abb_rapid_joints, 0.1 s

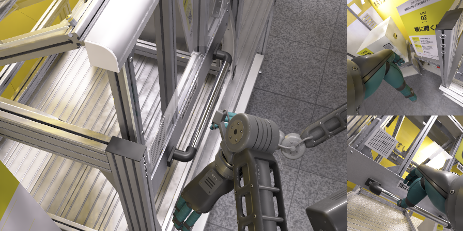R joints 35 98 -69 131 -49 -50 134, 508 -396 1255, 80 0 -60, 60 -5 80, 55, tips 15 12 125, 21 82 125, 4 82 125, -12 83 122. L joints 142 0 -103 72 -68 115 -61, 458 -21 1576, 1 -5 -100, -51 -86 3, 96, tips 15 12 123, 21 -106 124, 4 -106 125, -13 -107 122. Torso joints 580. Camera 356 348 2478, 21 -51 -83, -94 -35 -2
T_ROB_R: MoveAbsJ [34.5,97.9,-69.5,130.9,-49.2,-49.8,133.6], vmax, fine, tool0;
T_ROB_R: g_MoveTo 54.6;
T_ROB_R: Set_thumb [15.0,12.1,124.5];
T_ROB_R: Set_index [21.0,81.8,125.3];
T_ROB_R: Set_middle [4.0,81.7,125.3];
T_ROB_R: Set_ring [-12.4,82.9,121.6];
T_ROB_L: MoveAbsJ [142.4,0.3,-103.0,71.6,-68.4,115.2,-61.0], vmax, fine, tool0;
T_ROB_L: g_MoveTo 96.0;
T_ROB_L: Set_thumb [15.0,12.0,123.1];
T_ROB_L: Set_index [21.1,-105.6,124.2];
T_ROB_L: Set_middle [4.0,-106.2,125.3];
T_ROB_L: Set_ring [-12.6,-106.9,121.5];
Set_torso [579.9];

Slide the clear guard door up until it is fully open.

T_ROB_R: MoveAbsJ [33.5,95.3,-70.4,129.1,-55.3,-51.3,134.4], vmax, fine, tool0;
T_ROB_R: g_MoveTo 56.3;
T_ROB_R: Set_thumb [15.1,11.0,124.5];
T_ROB_R: Set_index [21.0,82.6,125.3];
T_ROB_R: Set_ring [-12.5,82.7,121.6];
